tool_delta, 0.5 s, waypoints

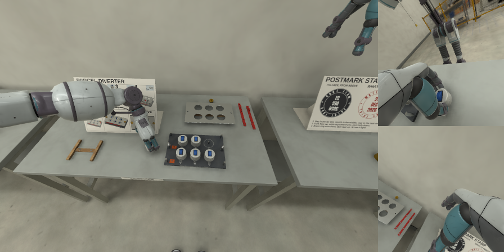R 492 171 503, 0 100 0, 4 0 100, 119, tips 21 -14 152, 30 130 154, 6 130 155. L -206 624 403, 0 100 0, -61 0 79, 41, tips 21 -28 153, 30 -90 154, 5 -89 154. Base. Head 3 50. Camera 661, 0 77 64, 100 0 0

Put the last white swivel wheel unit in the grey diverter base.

R500500500500500500500t500500500 L499499466500500499485t503475494i499517496m500508498 B500500500
